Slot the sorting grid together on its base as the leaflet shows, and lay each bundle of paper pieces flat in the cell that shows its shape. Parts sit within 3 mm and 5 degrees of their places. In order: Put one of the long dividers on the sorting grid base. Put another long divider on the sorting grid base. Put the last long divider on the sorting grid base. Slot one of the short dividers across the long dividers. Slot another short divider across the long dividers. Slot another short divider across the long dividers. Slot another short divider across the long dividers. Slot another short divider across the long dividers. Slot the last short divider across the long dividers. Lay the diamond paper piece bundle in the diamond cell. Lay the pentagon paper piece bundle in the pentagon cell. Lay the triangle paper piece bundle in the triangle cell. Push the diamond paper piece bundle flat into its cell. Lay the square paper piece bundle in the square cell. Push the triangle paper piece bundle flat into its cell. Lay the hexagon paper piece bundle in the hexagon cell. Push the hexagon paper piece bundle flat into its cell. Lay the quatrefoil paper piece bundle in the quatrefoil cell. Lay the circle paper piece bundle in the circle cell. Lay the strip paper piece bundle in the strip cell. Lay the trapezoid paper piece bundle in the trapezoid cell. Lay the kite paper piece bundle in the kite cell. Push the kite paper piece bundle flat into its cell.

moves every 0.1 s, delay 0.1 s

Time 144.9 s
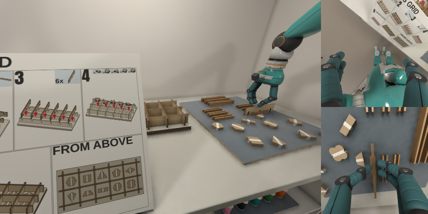C525 R607551367498600507474493596012t500485645i512514647m488514646e612444306 L431454239500600500569500572126t500575645i512426647m488426647e398431182 E454525

hold
R500504500
R500507500500501500500
R500508500
R500508500
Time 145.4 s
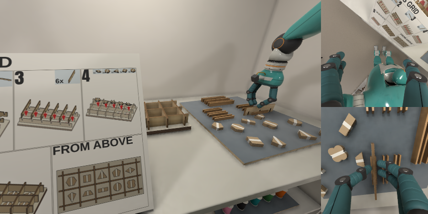C525 R607552367498600507474493596012t500485645i512514647m488514646e612444306 L431454239500600500569500572126t500575645i512426647m488426647e398431183 E454525

R500507500
R500505500
R500504500
R500503500
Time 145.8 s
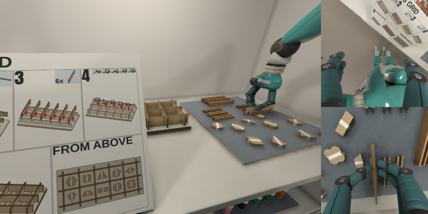C525 R607555367498600507474493596012t500485645i512514647m488514646e611445308 L431454239500600500569500572126t500575645i512426647m488426647e398431182 E454525

R500502500
hold
R500501500
Rt500504500i500496500m500497500
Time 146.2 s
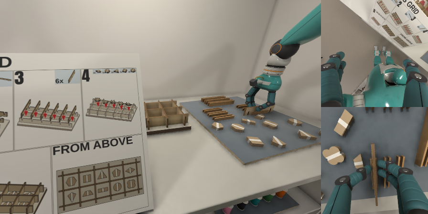C525 R607556367498600507474493596012t500485645i512514647m488514646e610445309 L431454239500600500569500572126t500575645i512426647m488426647e398431182 E454525

Rt500505500i500495500m500496500
Rt500505500i500495500
Rt500505500i500494500m500496500
Rt500500499i500499500m500496501
